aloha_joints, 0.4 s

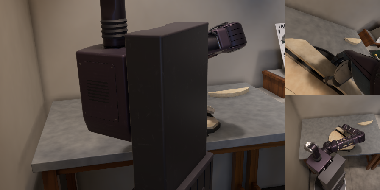R joints 76 132 -102 119 60 -61 95, 135 -554 63, 8 21 -97, -6 -97 -22, 43, tips 13 13 105, 18 68 105, 3 69 106, -11 69 103, -23 64 92. Torso joints 657. Base. Camera -432 610 527, 53 -79 -32, -84 -54 -5
[1.327, 2.298, -1.785, 2.079, 1.040, -1.064, 1.653, 0.54, 0.013, 0.013, 0.105, 0.018, 0.068, 0.105, 0.003, 0.069, 0.106, -0.011, 0.069, 0.103, -0.023, 0.064, 0.092, 0.657, 0.000, 0.000, 0.000]

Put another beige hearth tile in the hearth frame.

[1.326, 2.297, -1.778, 2.084, 1.042, -1.070, 1.656, 0.35, 0.016, 0.049, 0.092, 0.017, 0.048, 0.102, 0.003, 0.056, 0.103, -0.010, 0.064, 0.101, -0.023, 0.064, 0.092, 0.657, 0.000, 0.000, 0.000]
